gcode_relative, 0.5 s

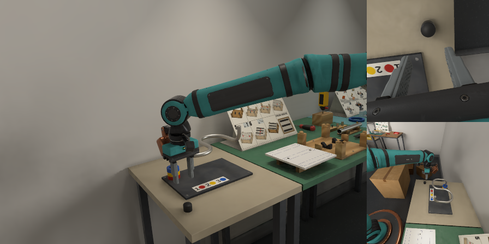R 695 186 116, 0 0 -100, 40 92 0, 48. Camera 251 832 501, 53 -81 -25, -84 -53 -9

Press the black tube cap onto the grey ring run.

G91 G1 X-7.4 Y5.2 Z-41.1
